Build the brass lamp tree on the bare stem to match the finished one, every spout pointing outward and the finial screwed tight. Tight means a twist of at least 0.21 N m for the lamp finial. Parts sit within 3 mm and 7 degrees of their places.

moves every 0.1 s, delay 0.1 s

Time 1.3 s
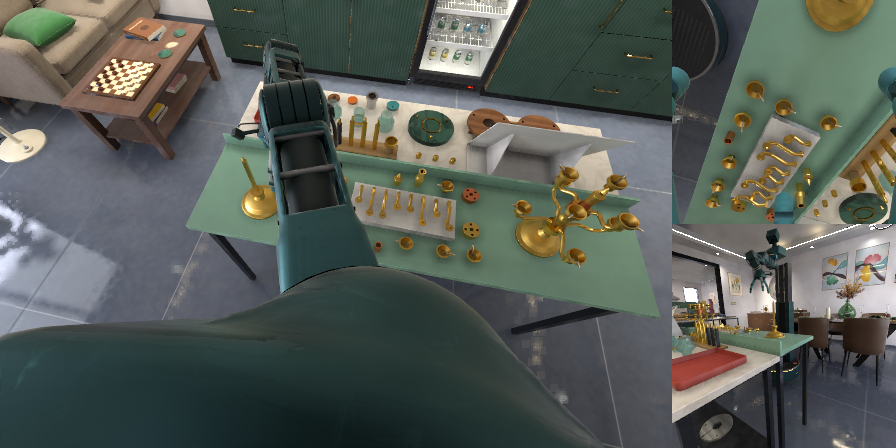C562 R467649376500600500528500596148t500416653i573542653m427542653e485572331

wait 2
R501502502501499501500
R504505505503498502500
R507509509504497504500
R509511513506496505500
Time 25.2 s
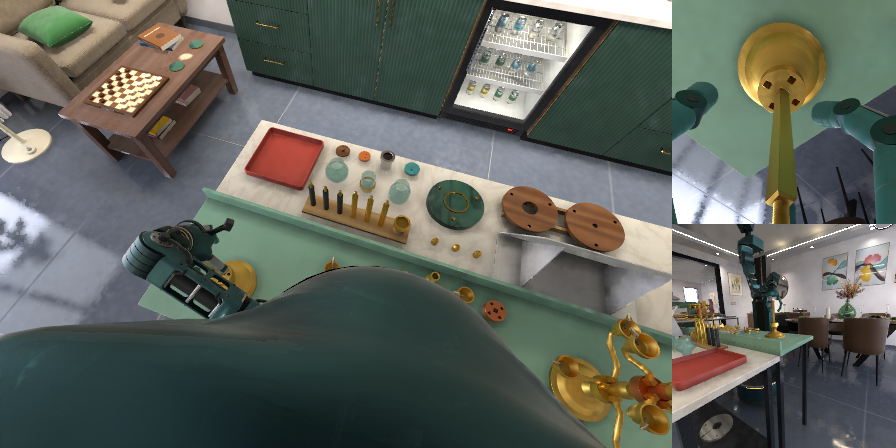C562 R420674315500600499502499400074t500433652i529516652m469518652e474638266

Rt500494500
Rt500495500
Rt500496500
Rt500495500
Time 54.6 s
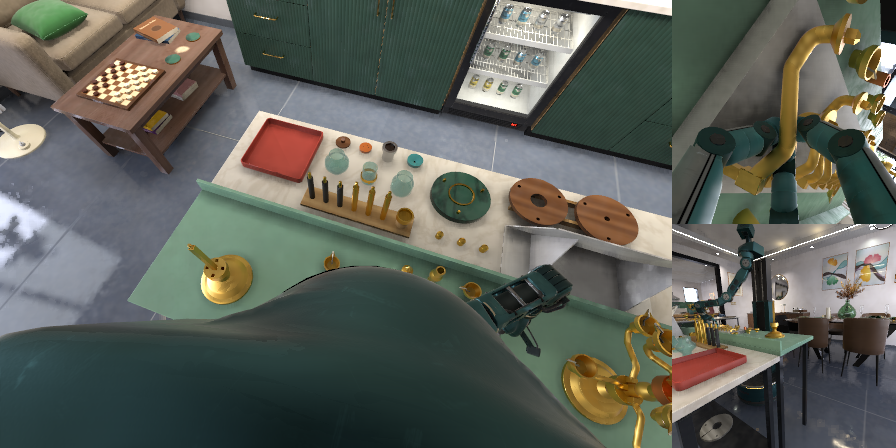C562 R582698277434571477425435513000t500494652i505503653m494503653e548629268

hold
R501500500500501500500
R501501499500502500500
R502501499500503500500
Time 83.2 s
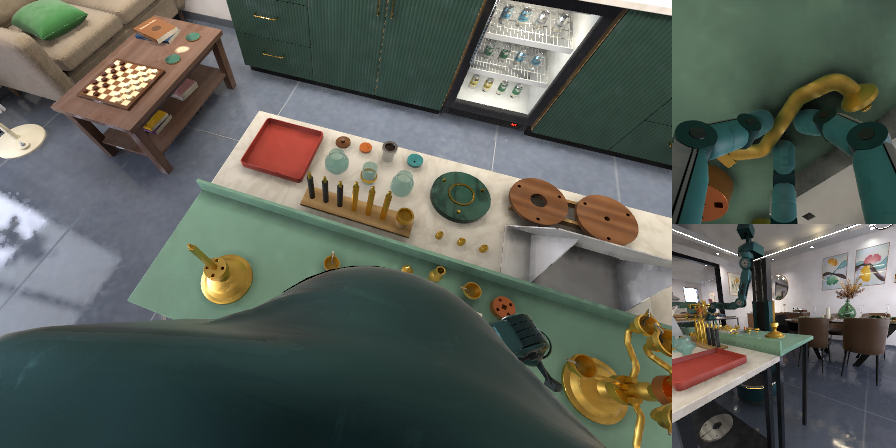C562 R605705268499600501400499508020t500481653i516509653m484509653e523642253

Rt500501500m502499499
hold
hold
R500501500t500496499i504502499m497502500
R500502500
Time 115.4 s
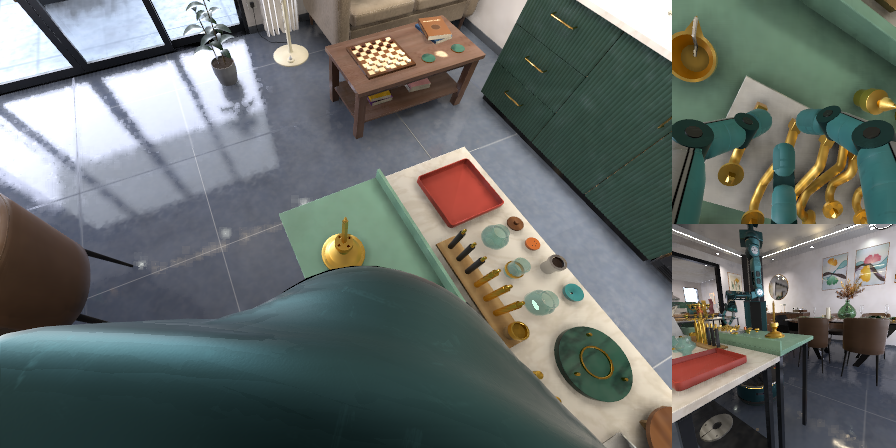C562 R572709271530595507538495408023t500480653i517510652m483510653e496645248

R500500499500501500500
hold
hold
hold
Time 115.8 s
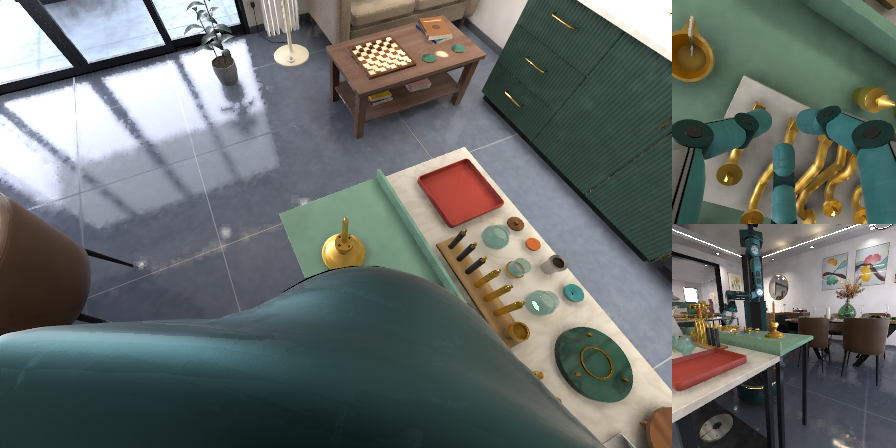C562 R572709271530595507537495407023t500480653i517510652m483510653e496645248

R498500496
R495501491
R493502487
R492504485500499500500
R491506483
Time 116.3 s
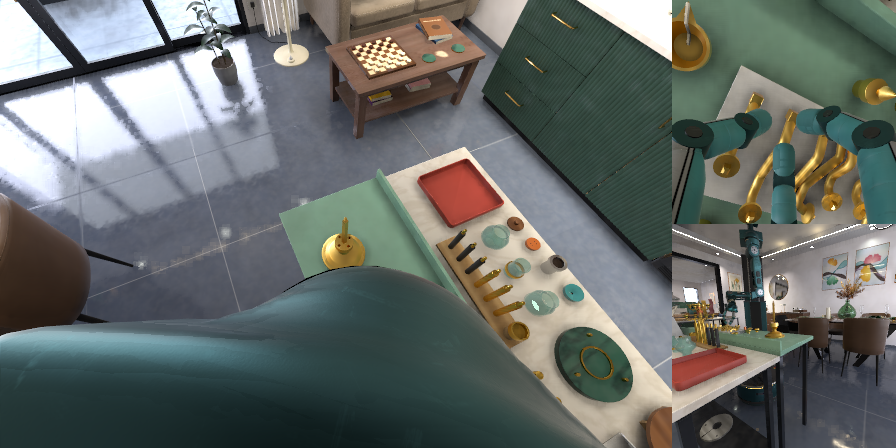C562 R570709268530595507537495407023t500480653i517510652m483510653e494644248

R490508482
R491510485500500500500
R492511489
R494510493
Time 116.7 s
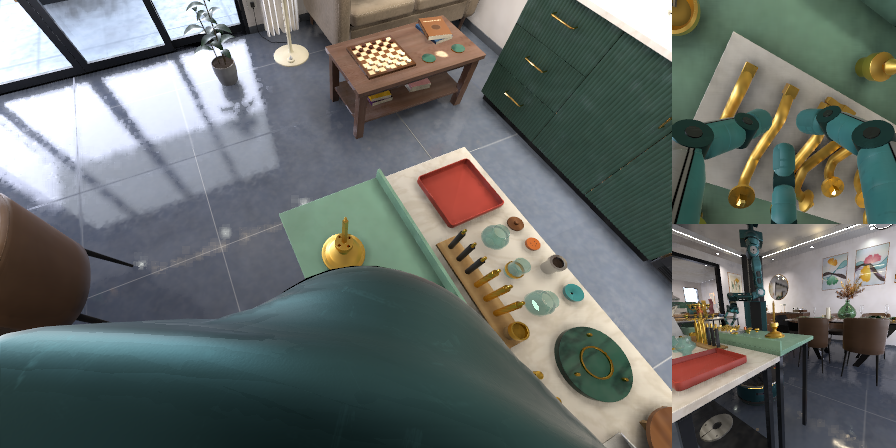C562 R567712261530595508538495408023t500480653i517510652m483510653e492644250

R496508495
R498504497
hold
hold
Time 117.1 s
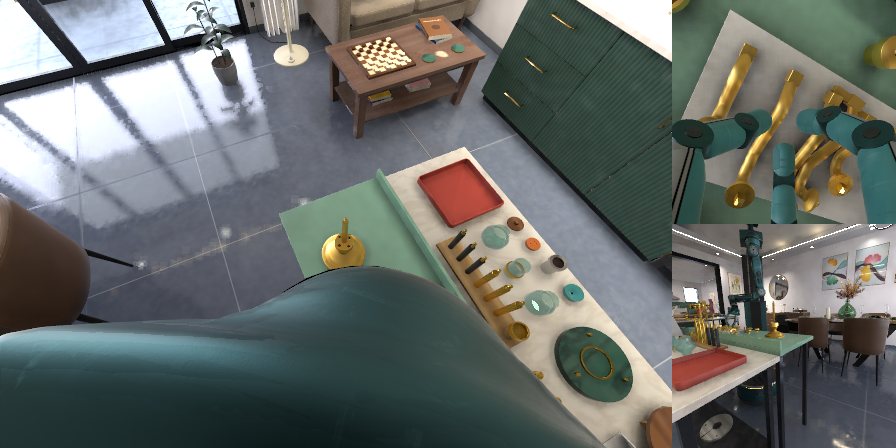C562 R565715259530595508538495408023t500480653i517510652m483510653e491644251

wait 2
R501503501
R501506501
R501508501
R500510500
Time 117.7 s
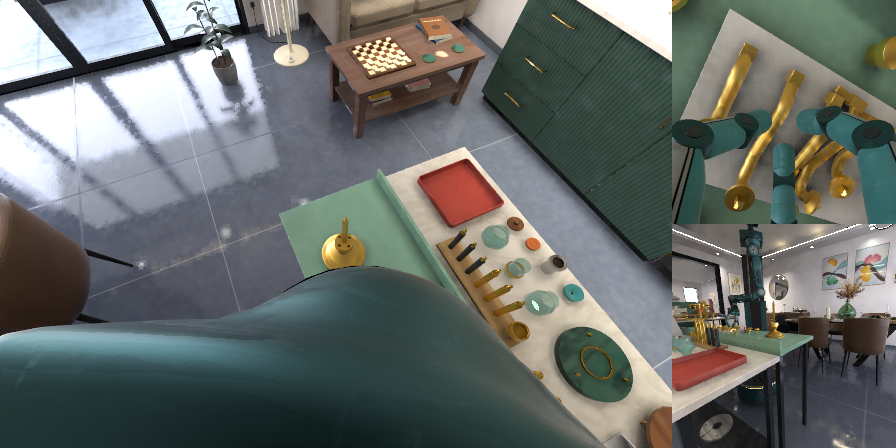C562 R565717259530595507538495408023t500480653i517510652m483510653e492644251

R501510500
R500510500
R500508500
R500506500
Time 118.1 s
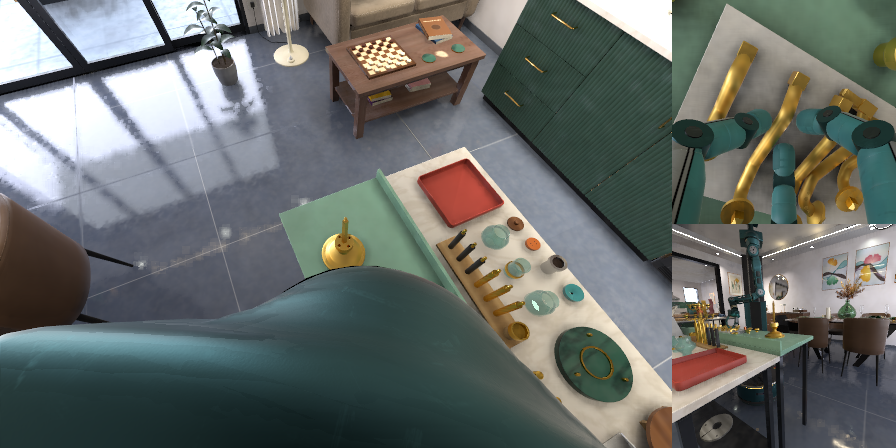C562 R565721259530595507538495408023t500480653i517510652m483510653e493644250

hold
R500501500
hold
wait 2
Rt500507500
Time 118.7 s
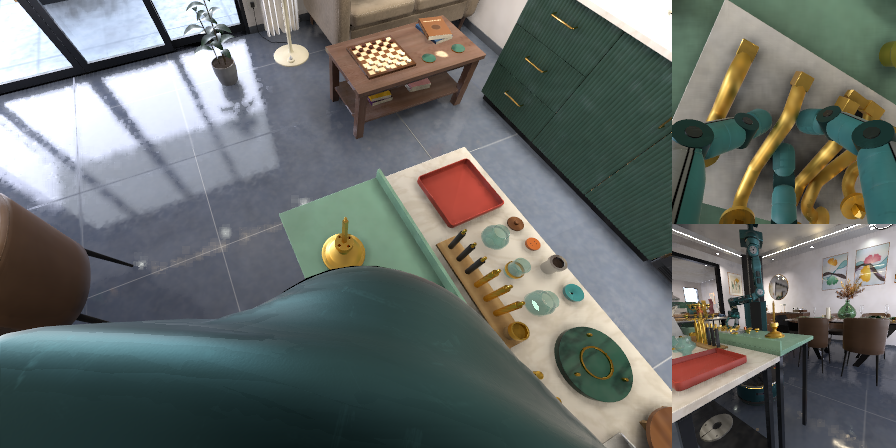C562 R565722259530595507538495408023t500480653i517510652m483510653e493644250

hold
Rt500506500
Rt500508499
Rt500510498i499499501
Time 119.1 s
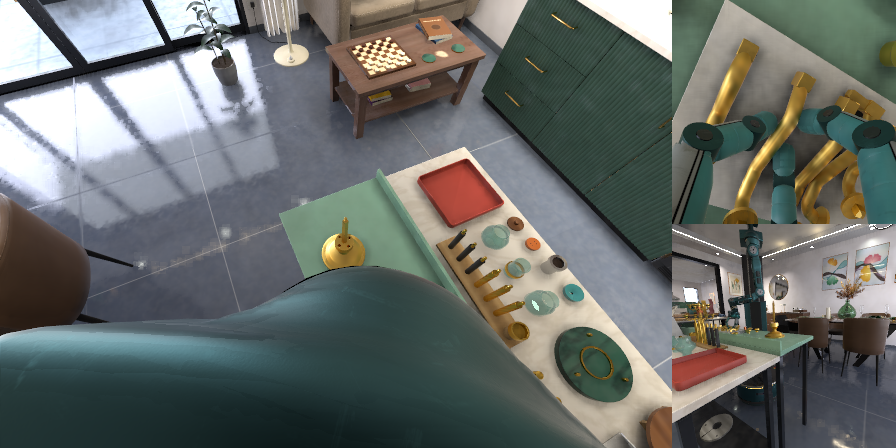C562 R565722259530595507538495408020t500485654i518510652m482510653e493644250

Rt500511496i498499501m501499500
Rt500511494i497498500m502499499
Rt500509494i496498499m503498499
Rt500507494i495497497m504498498
hold
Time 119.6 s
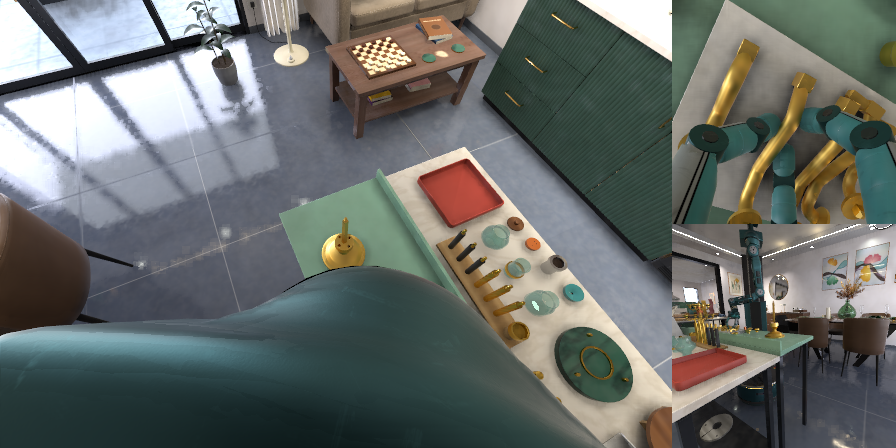C562 R565722259530595507538495408019t500488653i518510654m482510653e493644250

hold
hold
R500499500
hold
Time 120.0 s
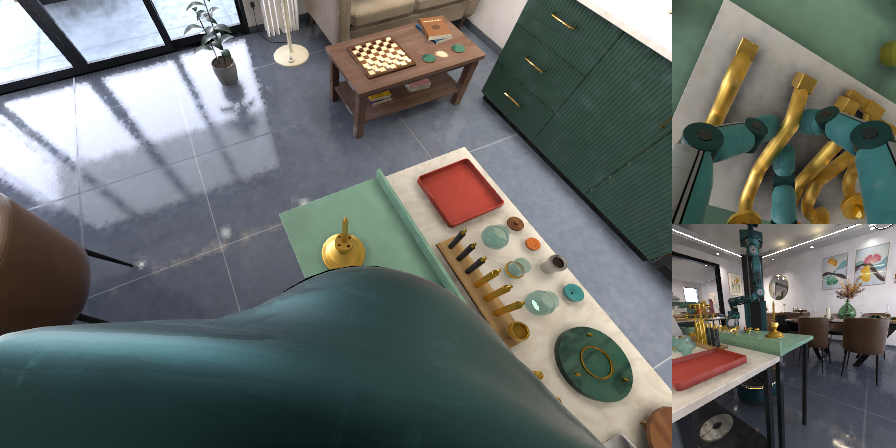C562 R565722259530595507538495408017t500488652i517510652m483510652e493644250

hold
R500499500
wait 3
R500498500
R500497500
R500497500
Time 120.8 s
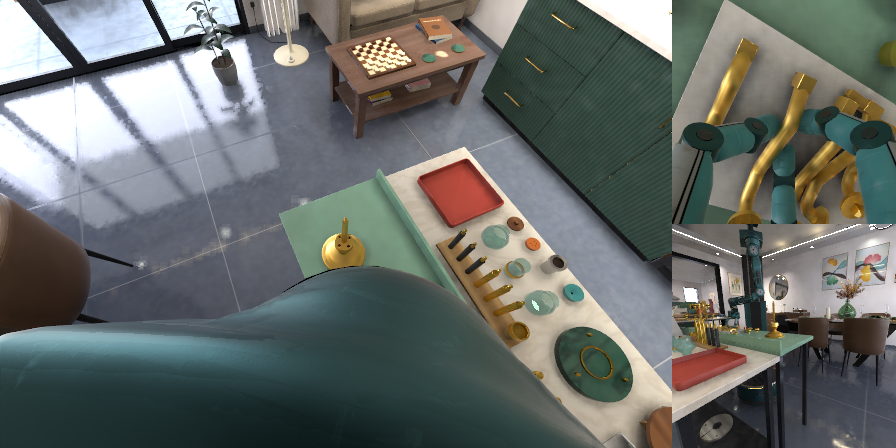C562 R565722259530595507538495408017t500488651i516509652m483510652e493644250

R499497500
R499497501
R499497501
hold
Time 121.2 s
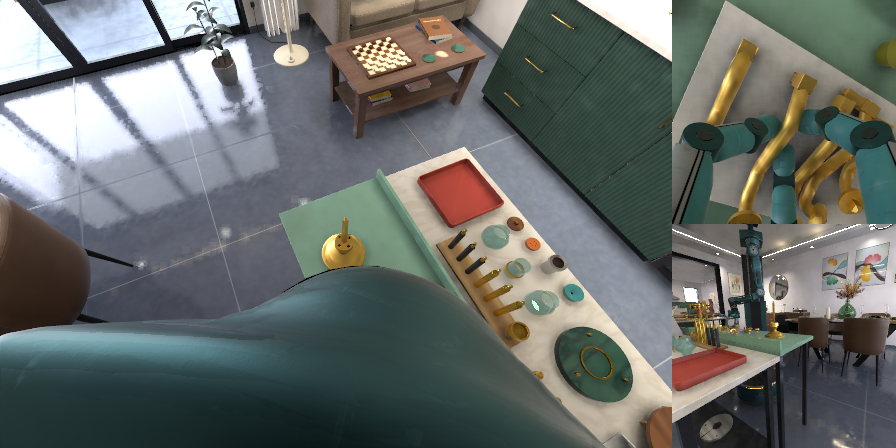C562 R565721259530595507538495408017t500488651i516509652m483510652e493644250

R500498500
hold
hold
hold
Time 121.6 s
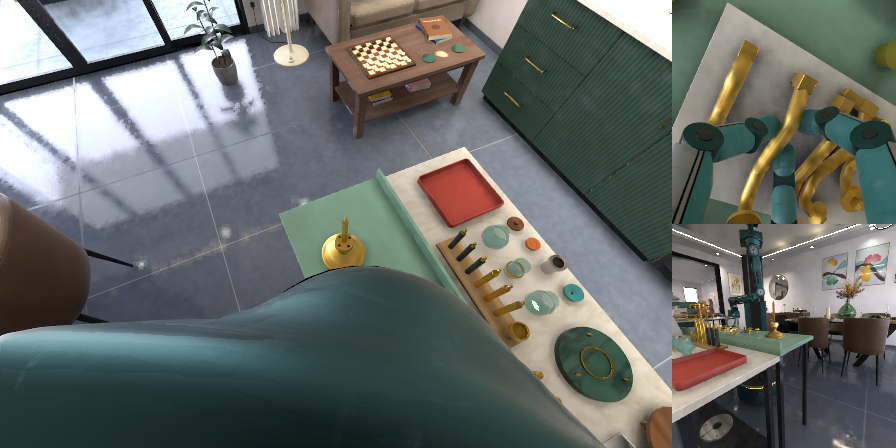C562 R565720259530595507538495408017t500488651i516509652m483510652e493644250

hold
R500500500
hold
R500500500
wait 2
R500501500
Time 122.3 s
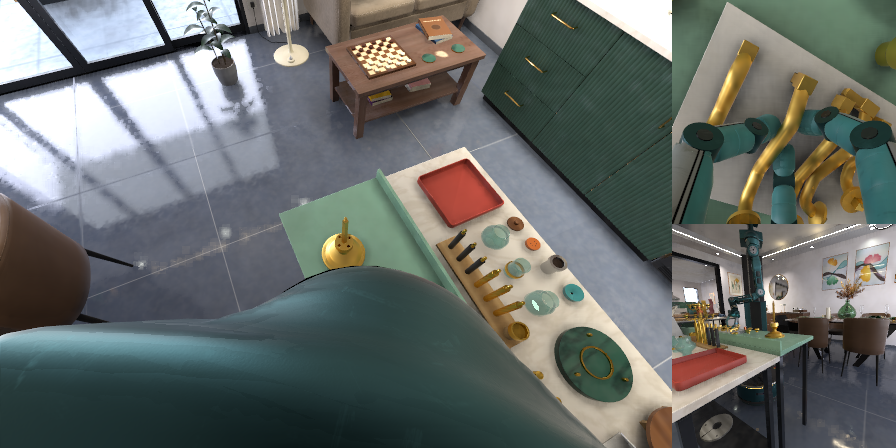C562 R565721259530595507538495408017t500488651i516509652m483510652e493644250

hold
R500502500
R500502500t500499502i503502501m500500501
R500503500t500501502i504503502
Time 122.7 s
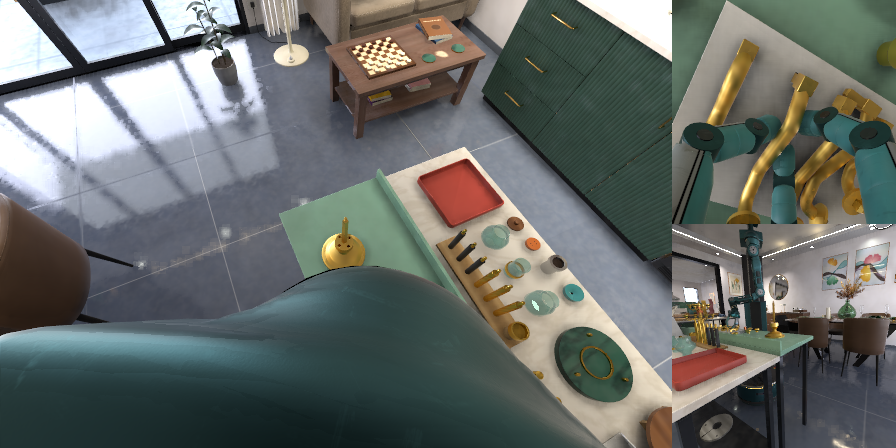C562 R565721259530595507538495408016t500489651i515509652m483510652e493644250

R501502500t500502502i506503503
R500502500
Ri500500499m501500499
Rt500500498i497498498m501499498
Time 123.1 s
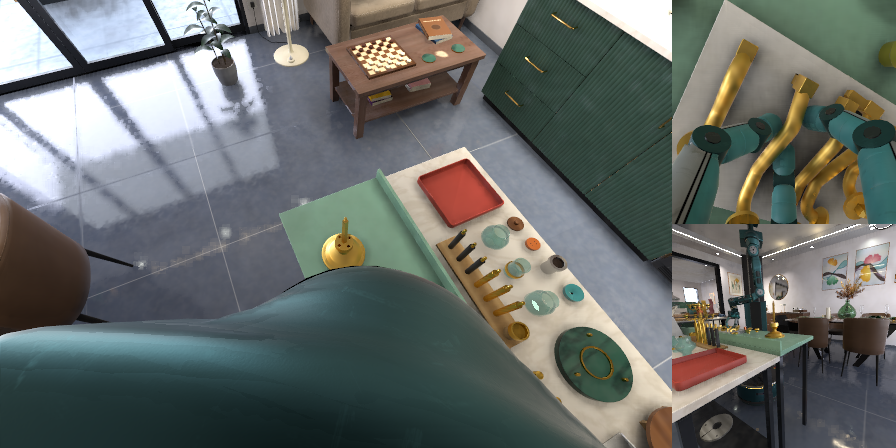C562 R565722259530595507538495408020t500489654i521512654m483510653e493644250

Rt500498497
Rt500495498i495497498
Rt500495498i497498499
Rt500495498i499500500
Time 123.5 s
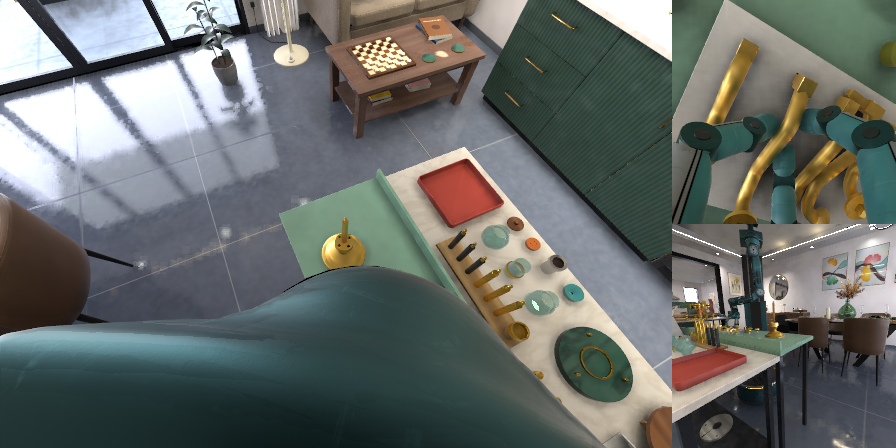C562 R565722259530595507538495408019t500485652i517510652m483510652e493644250

Rt500490502m500500501
Rt500492503
hold
Rt500500501
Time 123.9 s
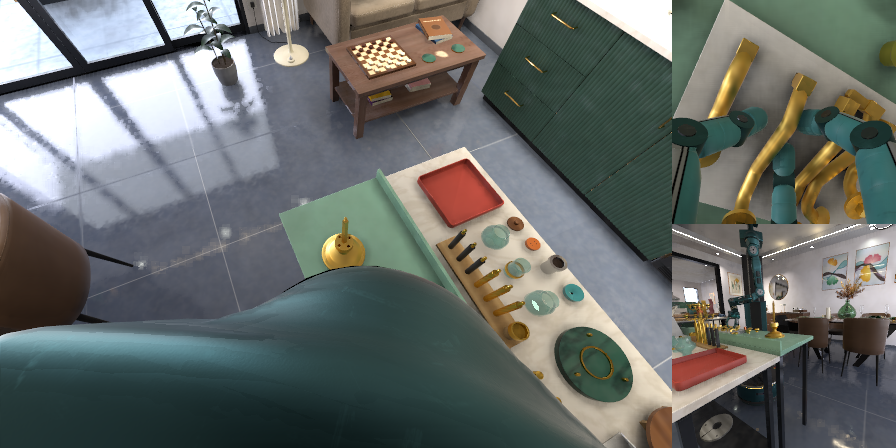C562 R565722259530595507538495408025t500475653i516509652m483510652e493644250

Rt500502500
hold
Rt500502499
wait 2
R500500499501500499500
hold
R499499499501499499500
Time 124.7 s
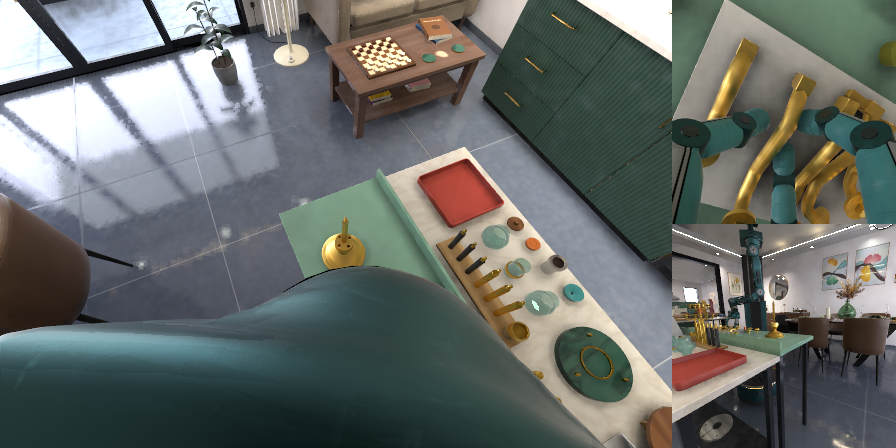C562 R565722259531595508538495408023t500478652i516509652m483510652e493644250

R498498499502499498500
R498498499502499498500
R497499499502499498500
R498499499502498498500
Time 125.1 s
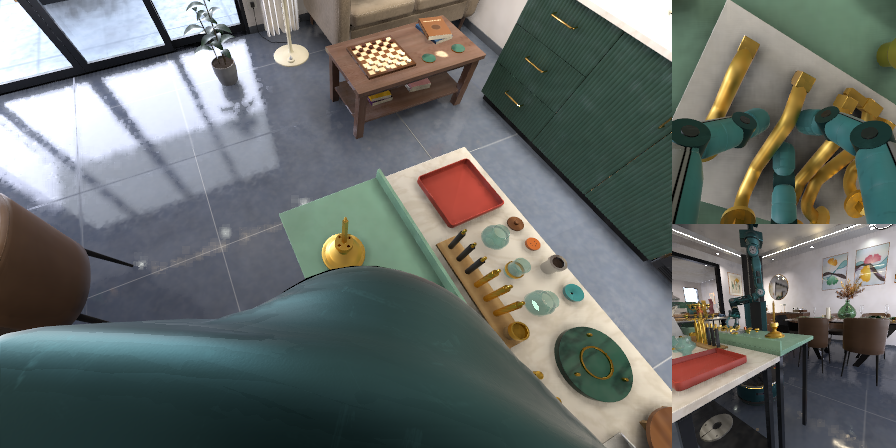C562 R565722258533594510539497408023t500478652i516509652m483510652e492644251

R498499499503498498500
R499499499502499498500
R499500499502499498500
R499500499
